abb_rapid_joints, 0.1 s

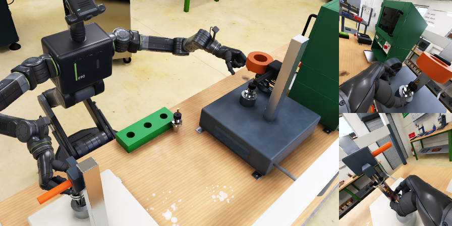R joints 109 61 -83 84 -126 45 -66, 718 -385 204, 74 52 -44, 57 -82 0, 8, tips 13 30 124, 16 62 125, 6 45 63, -10 43 56, -22 42 50. L joints 76 60 -32 98 31 -75 113, 653 445 225, 86 -26 -44, -30 -95 -2, 45, tips 16 -5 125, 15 -88 126, 7 -43 74, -10 -40 66, -21 -39 59. Torso joints 180. Camera 1233 -538 962, -52 51 -68, 66 75 6
T_ROB_R: MoveAbsJ [108.6,61.2,-83.5,83.9,-126.2,44.8,-65.7], vmax, fine, tool0;
T_ROB_R: g_MoveTo 7.9;
T_ROB_R: Set_thumb [13.2,30.3,123.8];
T_ROB_R: Set_index [15.7,61.7,125.3];
T_ROB_R: Set_middle [6.5,44.8,62.9];
T_ROB_R: Set_ring [-10.0,43.4,55.6];
T_ROB_R: Set_little [-21.9,41.9,50.5];
T_ROB_L: MoveAbsJ [75.7,59.6,-32.4,97.9,31.0,-75.1,113.0], vmax, fine, tool0;
T_ROB_L: g_MoveTo 45.1;
T_ROB_L: Set_thumb [15.5,-5.5,124.7];
T_ROB_L: Set_index [14.9,-88.0,125.8];
T_ROB_L: Set_middle [6.5,-43.2,73.7];
T_ROB_L: Set_ring [-9.8,-40.1,66.1];
T_ROB_L: Set_little [-21.3,-38.7,59.4];
Set_torso [180.1];

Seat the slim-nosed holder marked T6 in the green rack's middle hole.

T_ROB_R: MoveAbsJ [108.8,61.1,-83.4,83.9,-126.0,45.1,-65.9], vmax, fine, tool0;
T_ROB_R: g_MoveTo 0.0;
T_ROB_R: Set_thumb [20.1,69.3,104.4];
T_ROB_R: Set_index [23.8,22.0,102.2];
T_ROB_R: Set_middle [6.4,44.8,63.2];
T_ROB_R: Set_ring [-10.1,43.6,55.4];
T_ROB_R: Set_little [-21.5,41.9,50.4];
T_ROB_L: MoveAbsJ [75.6,59.6,-32.4,97.9,31.0,-75.1,113.0], vmax, fine, tool0;
T_ROB_L: g_MoveTo 45.0;
T_ROB_L: Set_thumb [15.5,-6.1,124.7];
T_ROB_L: Set_index [14.9,-88.6,125.8];
T_ROB_L: Set_middle [6.5,-43.6,73.3];
T_ROB_L: Set_ring [-9.8,-40.0,66.0];
T_ROB_L: Set_little [-21.1,-38.7,59.5];
